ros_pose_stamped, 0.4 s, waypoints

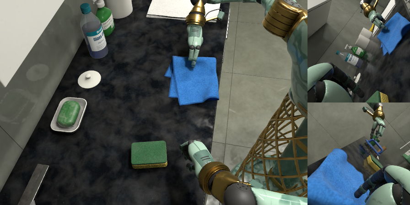R 218 -356 33, 19 18 -96, 69 68 26, 16, tips 13 19 104, 13 60 105, 5 36 62. L 461 -64 97, 16 -41 -90, 22 90 -37, 11, tips 13 -23 104, 12 -56 106, 5 -37 63. Camera 641 166 724, -26 -53 -81, -85 53 -7
right_pose: {position: {x: 0.2185, y: -0.3564, z: 0.0332}, orientation: {x: 0.382, y: 0.914, z: 0.123, w: 0.052}}
right_gripper: {position: 0.0164}
right_thumb: {thumb_x: 0.0126, thumb_y: 0.0191, thumb_z: 0.1041}
right_index: {index_x: 0.0125, index_y: 0.0601, index_z: 0.1053}
right_middle: {middle_x: 0.0053, middle_y: 0.0361, middle_z: 0.0616}
left_pose: {position: {x: 0.4607, y: -0.0637, z: 0.0966}, orientation: {x: 0.094, y: 0.969, z: -0.203, w: 0.102}}
left_gripper: {position: 0.0106}
left_thumb: {thumb_x: 0.0126, thumb_y: -0.0229, thumb_z: 0.1043}
left_index: {index_x: 0.0125, index_y: -0.0557, index_z: 0.1056}
left_middle: {middle_x: 0.0054, middle_y: -0.0366, middle_z: 0.0627}

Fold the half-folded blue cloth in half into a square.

right_pose: {position: {x: 0.2188, y: -0.3558, z: 0.0488}, orientation: {x: 0.382, y: 0.915, z: 0.119, w: 0.053}}
right_gripper: {position: 0.0171}
right_thumb: {thumb_x: 0.0133, thumb_y: 0.0193, thumb_z: 0.1045}
right_index: {index_x: 0.0121, index_y: 0.0604, index_z: 0.1053}
right_middle: {middle_x: 0.0053, middle_y: 0.0362, middle_z: 0.0625}
left_pose: {position: {x: 0.4607, y: -0.0637, z: 0.0967}, orientation: {x: 0.094, y: 0.969, z: -0.203, w: 0.102}}
left_thumb: {thumb_x: 0.0122, thumb_y: -0.0226, thumb_z: 0.1048}
left_index: {index_x: 0.0123, index_y: -0.0555, index_z: 0.1056}
left_middle: {middle_x: 0.0046, middle_y: -0.0366, middle_z: 0.0623}
